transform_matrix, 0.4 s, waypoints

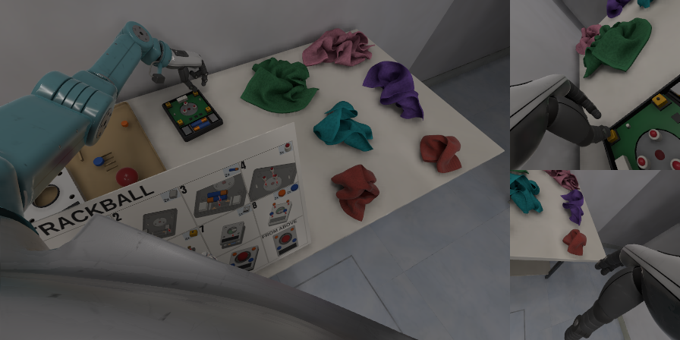R 391 -410 189, 0 0 -100, 100 0 0, 96, tips 15 -12 123, 21 106 124, 4 106 125. L 637 400 44, 11 -6 -99, -82 55 -12, 8, tips 16 -31 125, 15 -63 126, 7 -44 74. Base. Head 20 60. Camera 123 23 568, 47 17 -87, 34 -94 0
right matrix: 0.001 1.000 0.000 0.391 1.000 -0.001 0.000 -0.410 0.000 0.000 -1.000 0.189; gripper: 0.096; thumb: 0.015 -0.012 0.123; index: 0.021 0.106 0.124; middle: 0.004 0.106 0.125
left matrix: -0.554 -0.825 0.109 0.637 -0.832 0.552 -0.056 0.400 -0.014 -0.122 -0.992 0.044; gripper: 0.008; thumb: 0.016 -0.031 0.125; index: 0.015 -0.063 0.126; middle: 0.007 -0.044 0.074
base: 0.000 0.000 0.000
head: 0.349 1.049

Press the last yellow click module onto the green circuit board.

right matrix: 0.000 1.000 0.000 0.392 1.000 0.000 -0.001 -0.410 -0.001 0.000 -1.000 0.189
left matrix: -0.555 -0.825 0.111 0.636 -0.832 0.552 -0.057 0.400 -0.014 -0.124 -0.992 0.048; gripper: 0.009; thumb: 0.014 -0.030 0.125; index: 0.015 -0.064 0.125
head: 0.348 1.051
